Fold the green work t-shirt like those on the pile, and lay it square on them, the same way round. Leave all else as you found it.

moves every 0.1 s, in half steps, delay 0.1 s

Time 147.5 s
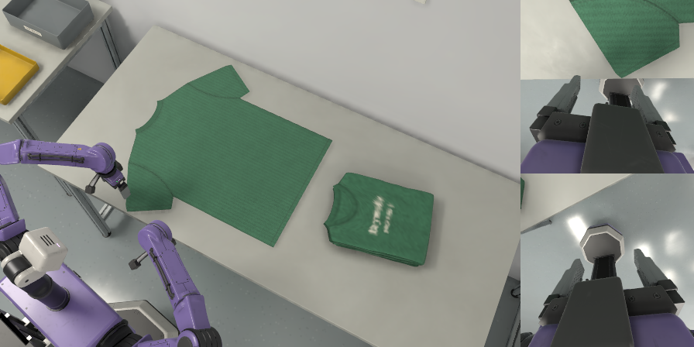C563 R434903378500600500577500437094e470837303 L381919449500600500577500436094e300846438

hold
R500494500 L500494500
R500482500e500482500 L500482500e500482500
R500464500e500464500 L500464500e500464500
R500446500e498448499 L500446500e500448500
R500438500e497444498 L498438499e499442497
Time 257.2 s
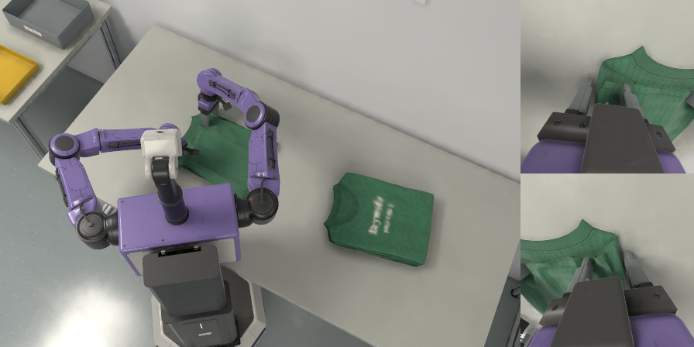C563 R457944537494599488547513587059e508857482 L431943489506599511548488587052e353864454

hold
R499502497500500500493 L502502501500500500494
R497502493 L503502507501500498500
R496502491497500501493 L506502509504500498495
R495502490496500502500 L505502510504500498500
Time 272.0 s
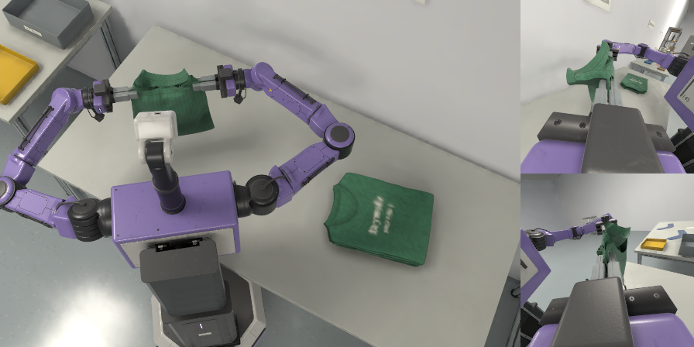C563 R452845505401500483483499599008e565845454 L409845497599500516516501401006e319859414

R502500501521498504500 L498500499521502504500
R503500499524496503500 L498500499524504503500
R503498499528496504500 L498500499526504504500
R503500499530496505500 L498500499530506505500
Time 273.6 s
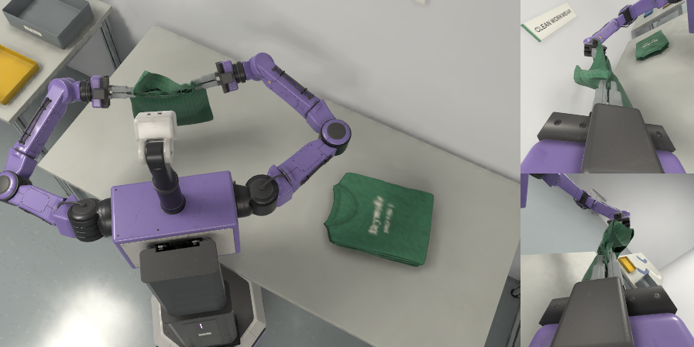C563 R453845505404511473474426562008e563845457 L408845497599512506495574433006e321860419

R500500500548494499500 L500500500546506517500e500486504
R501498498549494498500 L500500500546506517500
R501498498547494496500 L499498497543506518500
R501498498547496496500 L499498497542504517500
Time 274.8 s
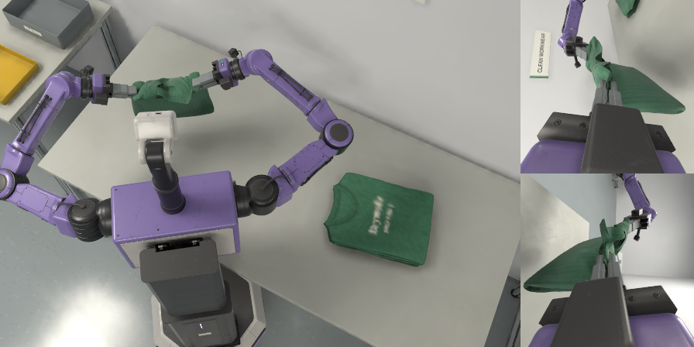C563 R453845505407534485467406494008e564843456 L408845497593534515466594495006e320855419

R500500500525500497500 L500500500521500511500
R500500500523500498500 L498500499520500510500
R500500500518500497500 L498500499516500508500
L498498499511500505500
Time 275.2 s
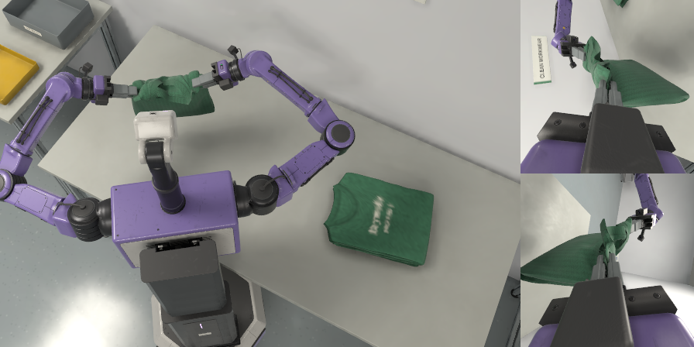C563 R453845505408537489465408481008e564842455 L408845497590538520460591507006e320853418

hold
R500498500503500499500
L500500500
hold
R501500498
hold
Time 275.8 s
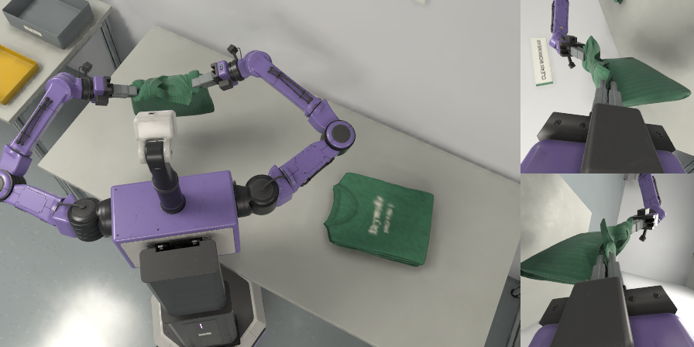C563 R453845505408538491465409478008e565842455 L408845497590539521459591510006e319853418

hold
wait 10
B494500500
B482500500
L500498496502500501500 B467500500
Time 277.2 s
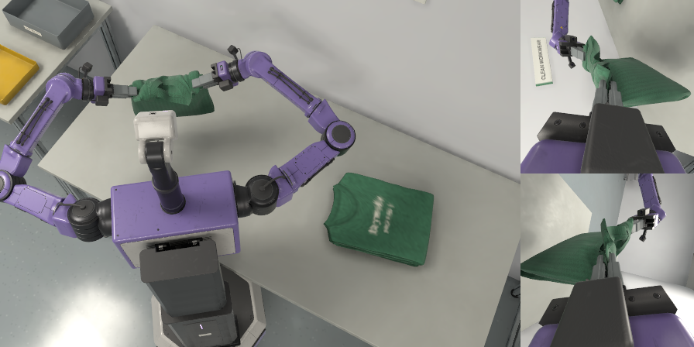C563 R453845504408538491464409478008e565842454 L408845497590539521459591509006e319853417

B453500500
B443500500
B437500501
B437500501
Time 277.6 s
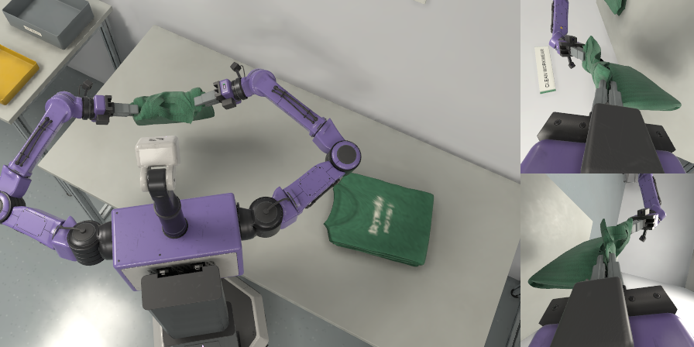C563 R457845484408538491465409478008e568842437 L412845476590539521459590510006e322853400

B441500500
B449500500
B461500500
B475500500
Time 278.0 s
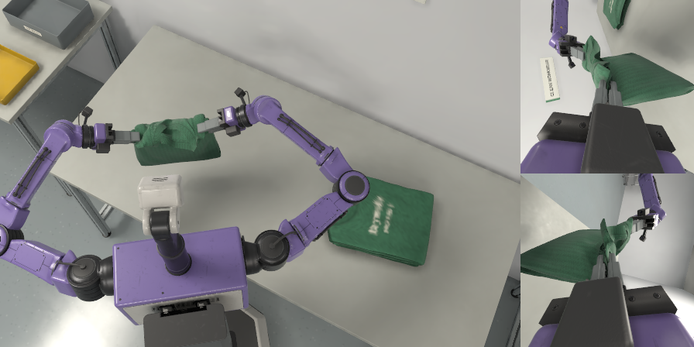C563 R460845461408538491465409478008e571842414 L415844453590539521459590510006e326853376

hold
B498500496
B501500489
B501500480
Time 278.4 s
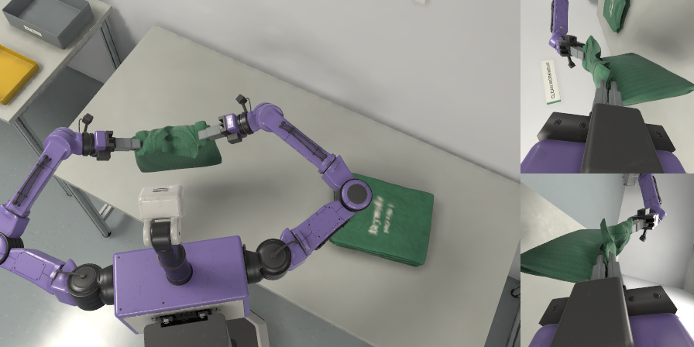C563 R461845457408538491464409478008e573842407 L416845450590539521459590510006e327853370

B501500473
R506496494 L506496494 B500500466
B500500459
B500500452
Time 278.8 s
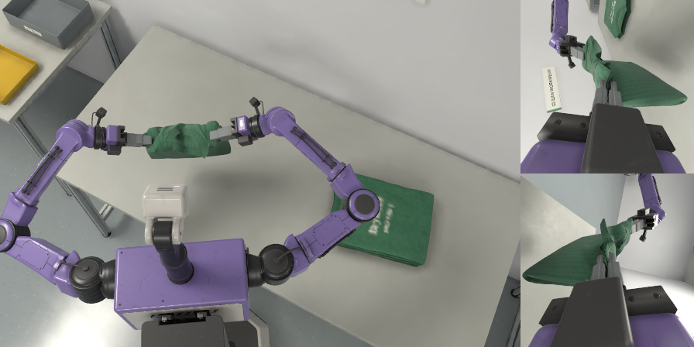C563 R471845456408538499463409481008e577842399 L426844453591539513460590513006e330853379

B500500446
R503500499 B500500441
L502498497 B500500435
B500500430
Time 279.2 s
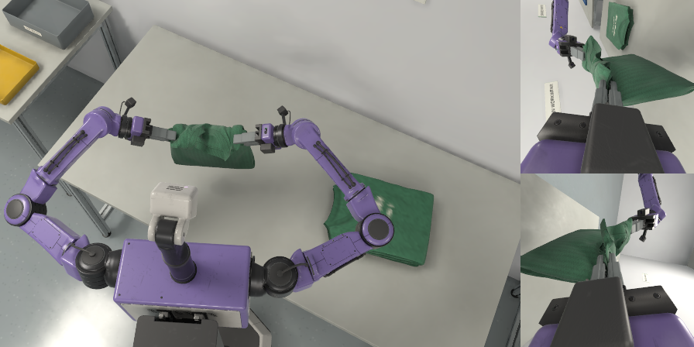C563 R490845453408538513460409487008e586842381 L445845457592539499462591519006e338853398

B500500425
B500500422
R501498498500502500500 B500500418
R501498498 B500500415
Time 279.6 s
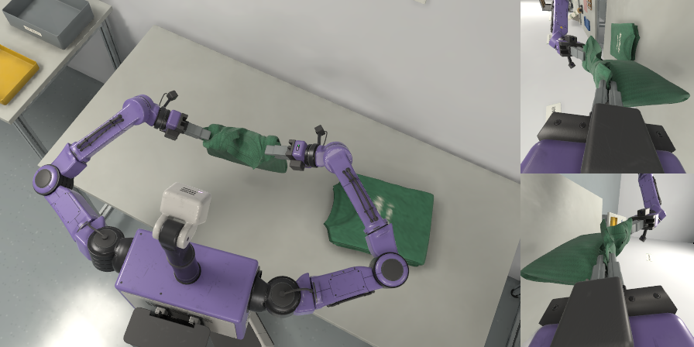C563 R515845443413538532458409496008e592842353 L471845457590539479467590527006e354853421

B500500413
B500500412
B500500410
L500500500 B500500409
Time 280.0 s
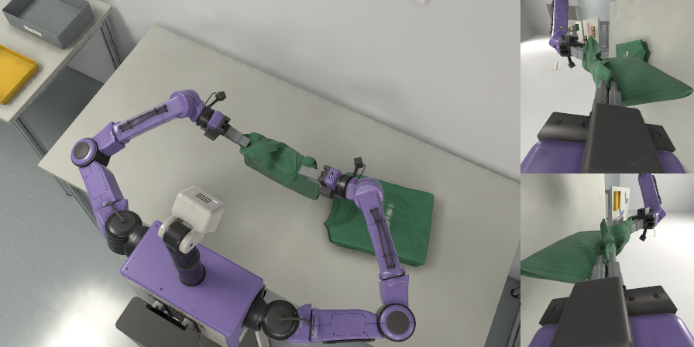C563 R540845426424538553459409507008e593842320 L501845449582539458475590534006e378853444

B500500409
B500500411
B500500412
B500500415
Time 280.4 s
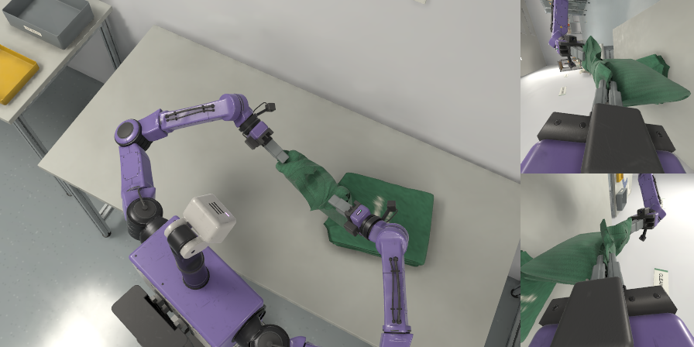C563 R560845402440538571462409517008e584842286 L528845435569539439484590540006e408853461

B500500417
B500500421
B500500424
B500500429
